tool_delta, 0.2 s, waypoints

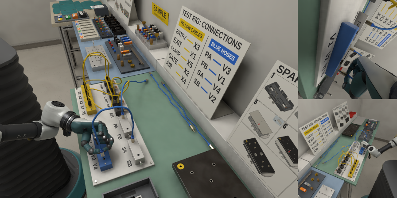R -146 552 395, 44 22 -87, 89 4 46, 0, tips 18 36 106, 19 56 108, 7 45 63, -10 43 56, -22 42 51. Base. Camera 1480, 0 64 77, 100 0 0

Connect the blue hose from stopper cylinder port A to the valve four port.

R506500502501500499501t503520486i505479484m500500500r500500500l500500500 B500500500
